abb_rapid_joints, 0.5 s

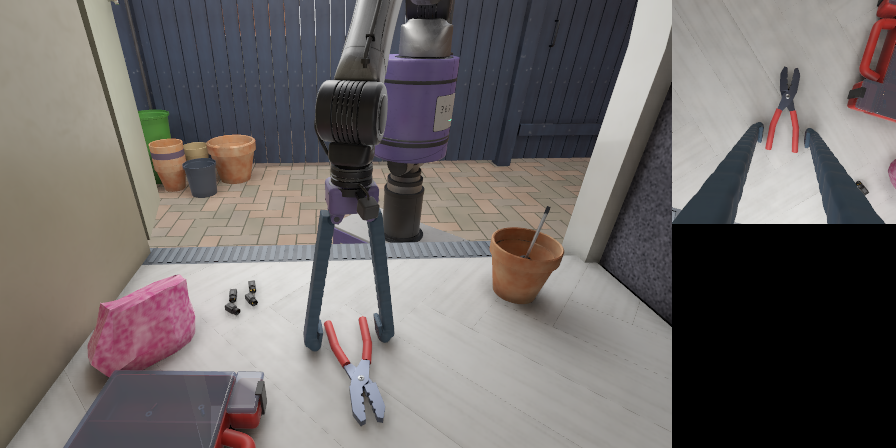R joints 65 77 57 0 45 -27, 415 -821 523, 1 0 -100, -62 -79 0, 109. Torso joints 105. Camera 758 -1225 1043, -60 64 -47, 73 68 0
MoveAbsJ [65.0,77.2,57.4,0.3,45.0,-27.2], vmax, fine, tool0;
g_MoveTo 108.7;
Set_torso [105.0];

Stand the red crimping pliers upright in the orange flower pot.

MoveAbsJ [65.0,77.4,57.2,0.3,45.1,-27.1], vmax, fine, tool0;
g_MoveTo 70.5;
